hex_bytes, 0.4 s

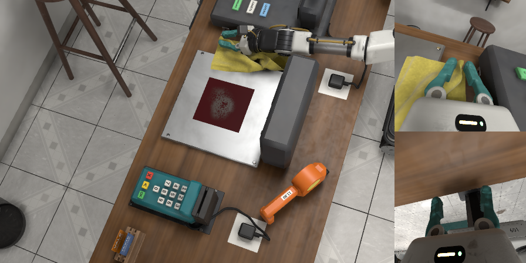R 392 1203 911, 0 100 0, 36 0 93, 72. L -93 1221 774, -90 31 32, 34 0 94, 14. Camera 1256, -13 92 37, 99 14 0

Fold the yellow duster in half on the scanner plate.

8008008008008008000008378077E67F27CF802C4B
